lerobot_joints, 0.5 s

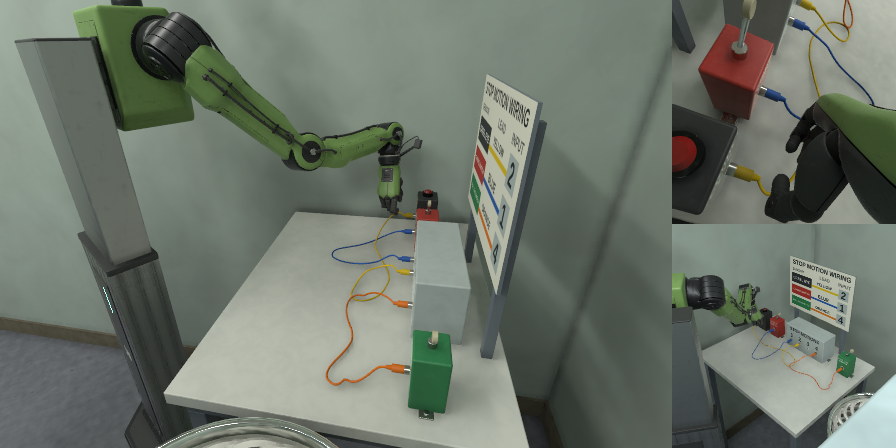R joints 38 17 58 -103 148, 576 -363 943, 43 4 -90, -82 -39 -41, 16, tips 17 25 106, 17 69 108, 6 43 74, -10 40 66. Torso joints 854. Base. Camera -275 -969 1406, 62 64 -45, 71 -70 -2
{"j1.pos": 37.7, "j2.pos": 16.5, "j3.pos": 57.5, "j4.pos": -103.1, "j5.pos": 147.9, "grip.pos": 17, "thumb_x.pos": 17.0, "thumb_y.pos": 25.0, "thumb_z.pos": 106.3, "index_x.pos": 17.4, "index_y.pos": 68.6, "index_z.pos": 107.8, "middle_x.pos": 6.5, "middle_y.pos": 43.2, "middle_z.pos": 73.8, "ring_x.pos": -9.9, "ring_y.pos": 40.4, "ring_z.pos": 65.8, "t1.pos": 854.0, "forward.pos": 0.0, "left.pos": 0.0, "turn_left.pos": 0.0}

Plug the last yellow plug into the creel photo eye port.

{"j1.pos": 35.2, "j2.pos": 16.8, "j3.pos": 64.7, "j4.pos": -109.4, "j5.pos": 145.6, "grip.pos": 45, "thumb_x.pos": 14.8, "thumb_y.pos": 6.2, "thumb_z.pos": 121.6, "index_x.pos": 15.1, "index_y.pos": 90.6, "index_z.pos": 125.9, "middle_x.pos": 6.5, "middle_y.pos": 43.1, "middle_z.pos": 73.9, "ring_x.pos": -9.9, "ring_y.pos": 40.4, "ring_z.pos": 65.4, "t1.pos": 854.0, "forward.pos": 0.0, "left.pos": 0.0, "turn_left.pos": 0.0}
